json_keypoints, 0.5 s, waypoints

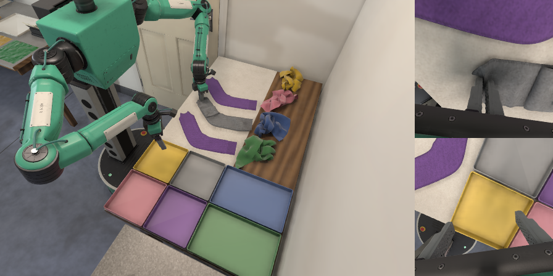R 444 -184 181, 14 10 -98, 57 -82 0, 100. L 410 264 14, 7 -5 -100, 76 -64 8, 6. Base. Camera 894 -696 1013, -26 56 -79, 91 42 0
{"right": {"points": [426.9, -195.8, 299.6, 409.4, -134.5, 181.6, 478.0, -232.9, 181.2]}, "left": {"points": [402.2, 270.8, 133.4, 420.0, 256.0, 15.0, 400.0, 272.7, 12.7]}, "base": [0.0, 0.0, 0.000]}

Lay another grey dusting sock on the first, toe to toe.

{"right": {"points": [425.5, -196.4, 299.3, 409.6, -134.5, 181.4, 478.1, -232.9, 181.4]}, "left": {"points": [406.7, 267.1, 130.8, 422.5, 254.4, 12.1, 406.3, 268.0, 10.4]}, "base": [0.0, -0.2, 0.000]}
